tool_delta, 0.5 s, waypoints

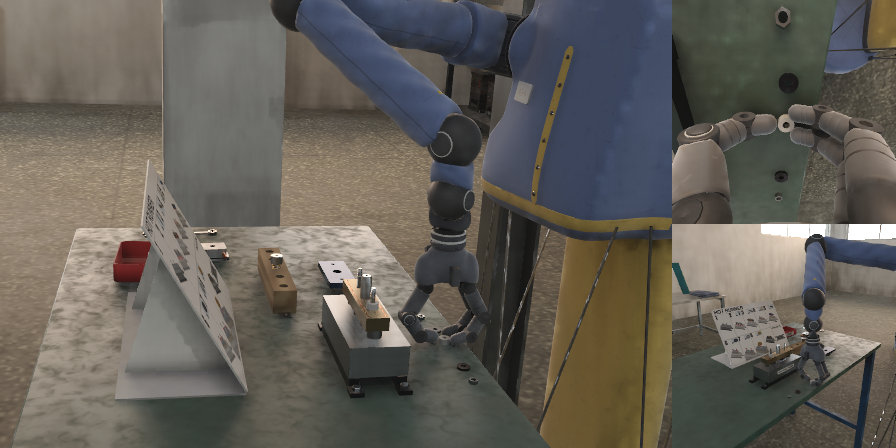R 220 602 1329, 4 100 1, 98 -4 20, 14, tips 0 -20 158, 15 14 160, -15 19 160. Base. Camera 604, 2 29 96, 100 -5 0

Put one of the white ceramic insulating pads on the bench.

R500500500500500500514t500491502i500508500m500503500 B500500500
